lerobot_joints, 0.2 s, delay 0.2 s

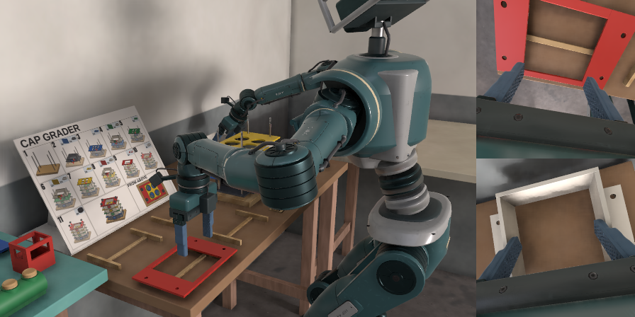R joints 85 45 -104 69 -109 42 -142, 668 -336 56, 57 -1 -82, -2 -100 0, 103. L joints 110 101 -121 130 -100 84 -150, 280 401 83, 0 0 -100, -1 -100 0, 84. Torso joints 334. Base. Camera -259 1159 584, 47 -82 -32, -87 -49 0
{"right_j1.pos": 84.5, "right_j2.pos": 44.6, "right_j3.pos": -104.4, "right_j4.pos": 69.0, "right_j5.pos": -108.7, "right_j6.pos": 41.9, "right_j7.pos": -141.8, "right_grip.pos": 94, "left_j1.pos": 110.4, "left_j2.pos": 101.0, "left_j3.pos": -120.8, "left_j4.pos": 130.2, "left_j5.pos": -99.9, "left_j6.pos": 84.3, "left_j7.pos": -149.6, "left_grip.pos": 77, "t1.pos": 333.8, "forward.pos": 0.0, "left.pos": 0.0, "turn_left.pos": 0.0}

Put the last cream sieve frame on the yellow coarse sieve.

{"right_j1.pos": 93.6, "right_j2.pos": 50.6, "right_j3.pos": -103.2, "right_j4.pos": 88.8, "right_j5.pos": -113.4, "right_j6.pos": 54.5, "right_j7.pos": -130.5, "right_grip.pos": 97, "left_j1.pos": 110.4, "left_j2.pos": 101.0, "left_j3.pos": -120.8, "left_j4.pos": 130.2, "left_j5.pos": -100.0, "left_j6.pos": 84.3, "left_j7.pos": -149.6, "left_grip.pos": 77, "t1.pos": 333.9, "forward.pos": 0.0, "left.pos": 0.0, "turn_left.pos": 0.0}
